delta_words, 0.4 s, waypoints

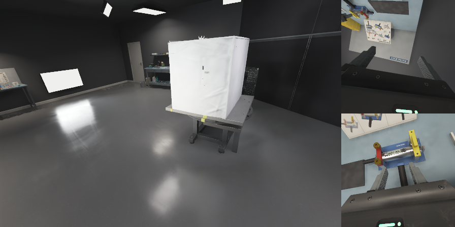R -403 615 -843, -40 69 -60, -83 0 56, 56. L 265 358 -919, -70 45 -55, 62 0 -79, 110. Base. Camera 746, -3 41 91, 100 6 0

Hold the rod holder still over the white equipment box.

R right 5 up 17 away 7 tipaway 0 L right 0 B500500500
